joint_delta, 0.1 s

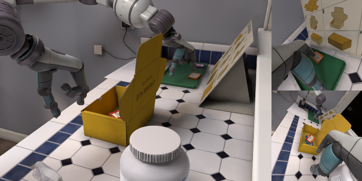R joints 96 47 -68 98 97 -63 -25, 736 -104 167, 3 8 -100, 33 94 9, 31, tips 21 22 154, 22 93 154, 9 54 93. L joints 114 56 -106 78 56 -73 92, 842 564 53, 1 0 -100, -49 -87 -1, 80, tips 21 10 153, 21 -126 154, 9 -54 93. Torso joints 488. Base. Camera 1149 -580 474, -39 82 -41, 90 43 0

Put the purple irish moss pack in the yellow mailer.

R499500499500500501500500t500500500i500500500m500500500 L500495487488508512497505t500503499i500497499m500500500 T501 B500500500
